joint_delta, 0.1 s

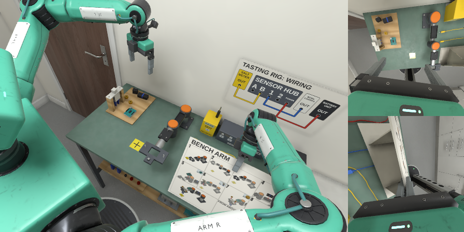R joints 117 40 -132 83 -58 99 -75, 574 -356 240, -48 -14 -87, -83 -24 50, 3. L joints 122 40 -101 97 -65 97 -123, 567 192 415, 0 0 -100, 0 -100 0, 110. Torso joints 698. Base. Camera 140 -346 880, 52 39 -76, 69 -72 10

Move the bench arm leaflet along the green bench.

R494501506500497503503497 B500500500
